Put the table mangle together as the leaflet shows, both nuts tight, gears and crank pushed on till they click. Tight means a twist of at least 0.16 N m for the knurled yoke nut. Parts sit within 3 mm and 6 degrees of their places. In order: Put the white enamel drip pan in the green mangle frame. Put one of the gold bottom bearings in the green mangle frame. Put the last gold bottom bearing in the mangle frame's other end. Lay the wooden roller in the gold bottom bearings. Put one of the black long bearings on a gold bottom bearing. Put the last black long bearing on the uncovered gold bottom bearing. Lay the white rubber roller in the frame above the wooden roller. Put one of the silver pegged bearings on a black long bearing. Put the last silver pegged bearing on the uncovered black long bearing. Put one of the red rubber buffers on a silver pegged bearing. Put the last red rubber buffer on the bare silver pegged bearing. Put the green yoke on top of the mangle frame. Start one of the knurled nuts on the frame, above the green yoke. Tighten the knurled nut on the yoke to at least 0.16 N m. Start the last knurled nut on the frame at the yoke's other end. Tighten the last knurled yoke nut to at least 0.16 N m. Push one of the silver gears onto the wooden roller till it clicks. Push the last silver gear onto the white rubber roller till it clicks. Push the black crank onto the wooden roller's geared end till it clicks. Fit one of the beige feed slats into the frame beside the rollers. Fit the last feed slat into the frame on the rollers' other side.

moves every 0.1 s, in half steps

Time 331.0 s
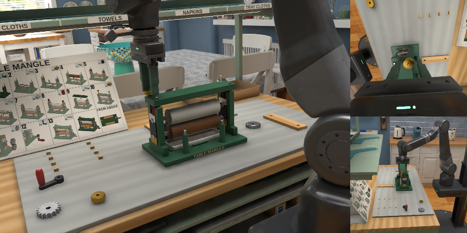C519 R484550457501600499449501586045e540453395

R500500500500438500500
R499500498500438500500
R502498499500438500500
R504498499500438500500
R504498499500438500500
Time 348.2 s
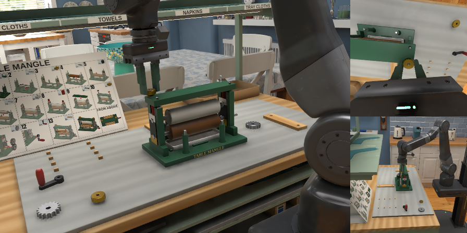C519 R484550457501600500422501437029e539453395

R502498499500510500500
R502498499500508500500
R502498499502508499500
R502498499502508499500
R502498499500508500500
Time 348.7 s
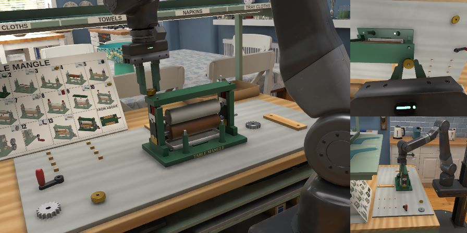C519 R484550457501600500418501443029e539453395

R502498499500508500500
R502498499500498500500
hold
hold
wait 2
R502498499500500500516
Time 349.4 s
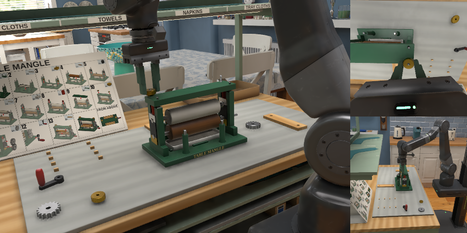C519 R484550457501600500418501443029e539453395

hold
hold
hold
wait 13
R502500499500490500500
R502500499500470500500
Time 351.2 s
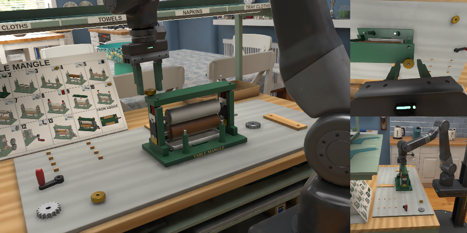C519 R484550458501600500419501441045e539453395

R502498499500454500500
R504498499500448500500
R504498499501446502500
R502498499501448502500
R502498499500458500500
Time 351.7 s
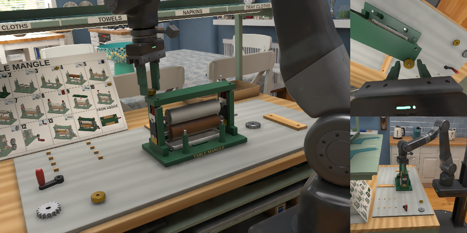C519 R484550458500600501455501411045e540453395

R501500497500478500500
hold
R504498499500500500500
hold
hold
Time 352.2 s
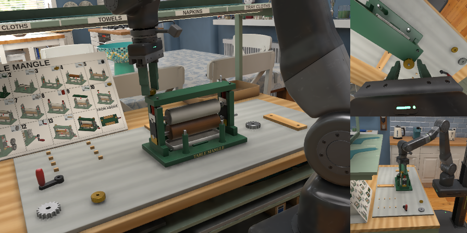C519 R484550458501600501464501407045e540453395

hold
hold
R502498499500500500493
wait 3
R502500499500500500493
hold
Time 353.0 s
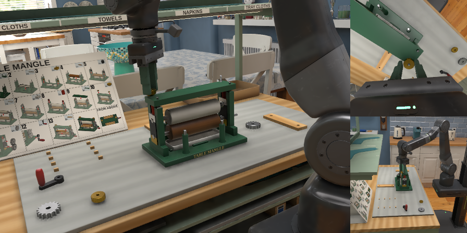C519 R484550458501600500464501407031e539453395

R502500499500500500493
hold
hold
hold
R502498499500500500493
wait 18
R502498499500504500500
R502498499500514500500
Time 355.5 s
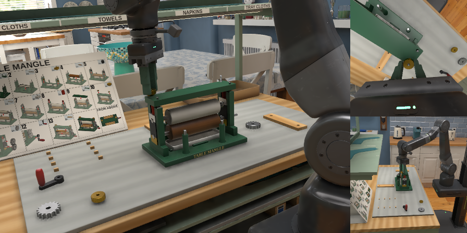C519 R484550457501600500463501407029e539453395

R502498499500520500500
R502498499500500500500
hold
hold
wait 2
R502498499500498500517
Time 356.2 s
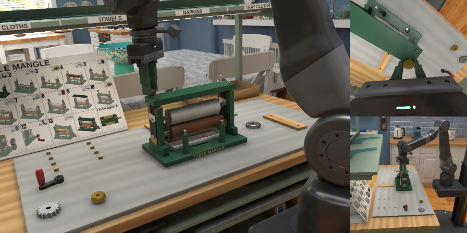C519 R484550457501600500460500408029e539453395

hold
hold
hold
hold
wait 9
R502494499
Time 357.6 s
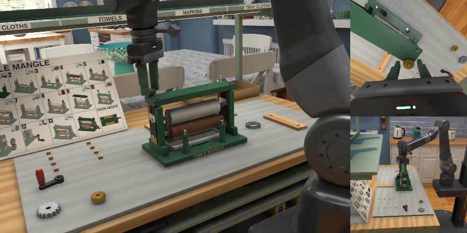C519 R484550457501600500461500408046e539453395

R503486497
R501474496
R499468492
R492470477500502500500
R485478459501506502500
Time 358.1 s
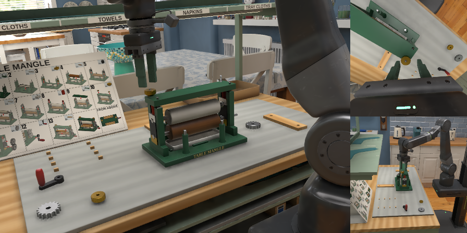C519 R483543454501600500460500409046e541452392

R474490439501508502500
R468504422500508500500
R462512414500510500500
R460516412501512502500
R461516414499512503500
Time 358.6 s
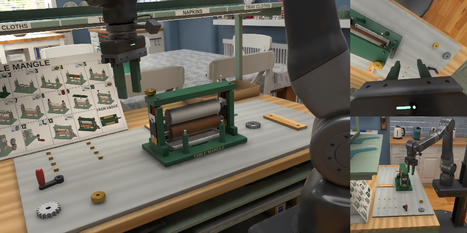C519 R473545433500600501451501413046e542450385

R463518416499510503500
R463528422499510503500
R466540429500510500500
R468556441500510500500
R472568451499512503500
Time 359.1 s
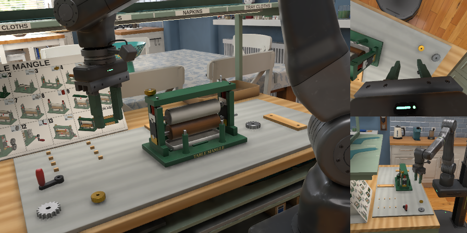C519 R463557414500600501443501418046e536451380

R475574456499512503500
R476578458498510501500
R478578461500508500500
R481574466500508500504
R489564476499506503500
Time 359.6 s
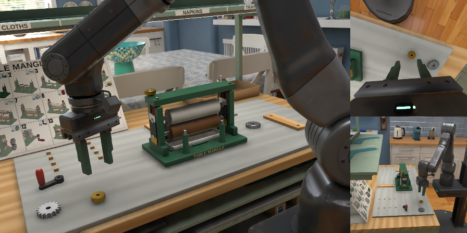C519 R457577404500600501436501424046e522457378

R497556486499504503500
R500542494
R499530498
R498520501
R498514501
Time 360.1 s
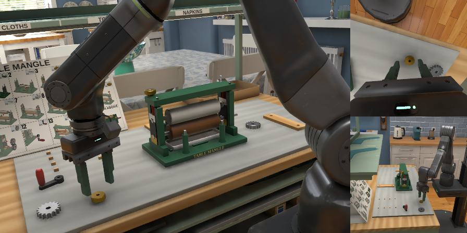C519 R456587403499600501435500424050e515461378

hold
R503500501500500500503
hold
hold
R502498499
R502498499500500500503
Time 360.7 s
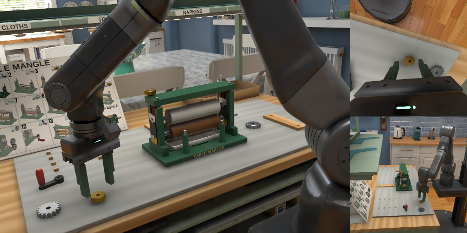C519 R456587403499600501435500424053e515461378

R502498499500500500495
hold
hold
R500502500
R499508498
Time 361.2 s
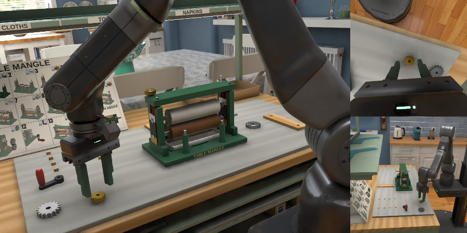C519 R456588403499600501435500424048e514462378

R499514498
R500518500500500500496
R500520500
R497518499
R499514498
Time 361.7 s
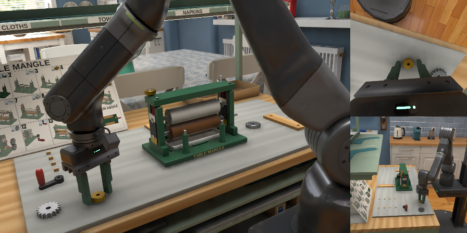C519 R455593402500600501435500424044e511464379

R500508500
R500504500
R500500500501500502503
R502498499
hold
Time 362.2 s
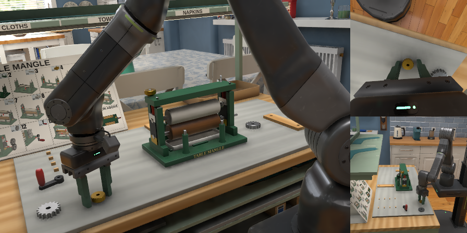C519 R455594402499600501435500424045e510465379

hold
R503498501500500500496
hold
hold
R502500499
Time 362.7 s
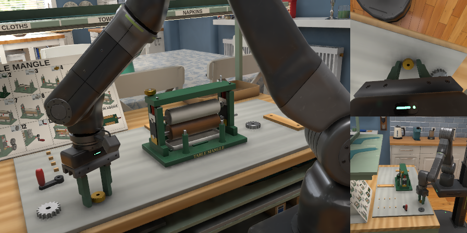C519 R455594402499600501435500424043e510464379

hold
hold
R502498499
R502498499500500500493
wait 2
R502498499500500500504
R502498499500500500493
hold
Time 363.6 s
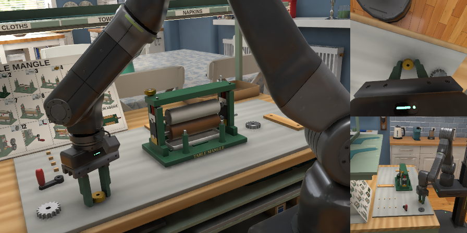C519 R455594402499600501435500424036e510465379

hold
hold
R503500501500500500493
hold
hold
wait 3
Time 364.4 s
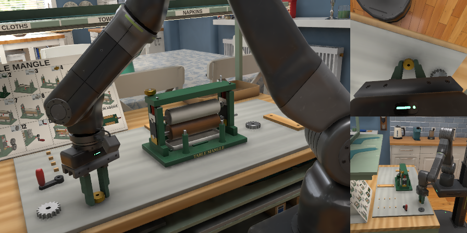C519 R455594402499600501435500424028e510465379

R503492501
R503482501
R504466505
R506454506
R512440510
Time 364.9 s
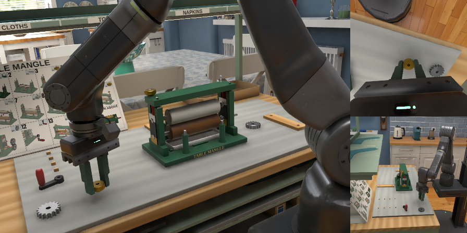C519 R456586403499600501435500424028e514462379

R521430516
R535422526
R550420537
R561418546
R567420550
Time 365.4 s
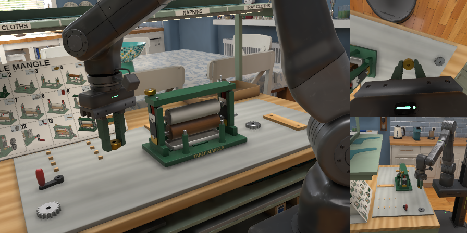C519 R467565413499600501435500424028e533453380

R572422551
R572424553
R570430553
R569436556
R571448561499502498500
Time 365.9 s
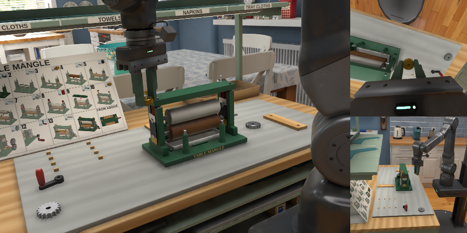C519 R486546427499600501435500424028e552447379

R575462571499504498500
R576478581502504499500
R579488588502504499500
R575492590501504497500
R571492591501504497500
